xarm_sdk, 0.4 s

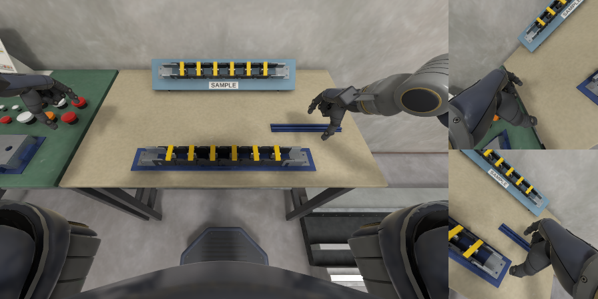R 419 -263 1006, 0 6 -100, 99 13 0, 55, tips 15 -1 124, 15 94 125, 7 43 74, -10 40 66, -21 39 60. L 432 437 1033, 0 0 -100, -99 17 0, 55, tips 15 1 124, 14 -94 125, 6 -44 74, -10 -40 66, -21 -39 59. Base. Head 0 58. Camera 101 0 1371, 53 0 -85, 0 -100 0
right.set_servo_cartesian([419.2, -263.5, 1005.6, 179.7, -3.6, 97.8])
right.set_gripper_position(484)
right.move_thumb(15.0, -0.9, 124.3)
right.move_index(14.9, 94.5, 125.5)
right.move_middle(6.6, 43.2, 74.0)
right.move_ring(-9.7, 39.8, 66.1)
right.move_little(-21.0, 38.9, 59.8)
left.set_servo_cartesian([432.3, 437.2, 1032.8, 179.9, 0.2, -99.8])
left.set_gripper_position(484)
left.move_thumb(15.2, 0.7, 124.4)
left.move_index(14.4, -94.3, 125.1)
left.move_middle(6.2, -43.7, 74.3)
left.move_ring(-9.7, -39.8, 66.3)
left.move_little(-21.3, -38.6, 59.2)
base.move(0.0, 0.0, 0.0)
head.move(0.1, 58.0)

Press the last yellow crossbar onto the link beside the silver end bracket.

right.set_servo_cartesian([432.7, -300.0, 1030.6, 180.0, -0.1, 100.1])
right.set_gripper_position(486)
right.move_thumb(15.6, -0.9, 124.3)
right.move_index(15.4, 94.4, 125.3)
right.move_middle(6.6, 43.1, 74.0)
right.move_ring(-9.7, 40.0, 65.4)
right.move_little(-20.7, 39.0, 59.9)
left.set_servo_cartesian([432.4, 437.4, 1032.5, 179.9, 0.2, -99.7])
left.set_gripper_position(487)
left.move_thumb(14.6, 1.1, 124.3)
left.move_index(14.5, -94.5, 125.1)
left.move_middle(6.2, -43.7, 74.4)
left.move_ring(-9.8, -40.0, 65.5)
left.move_little(-21.1, -38.7, 59.3)
base.move(0.1, 0.0, 0.0)
head.move(-0.1, 57.9)
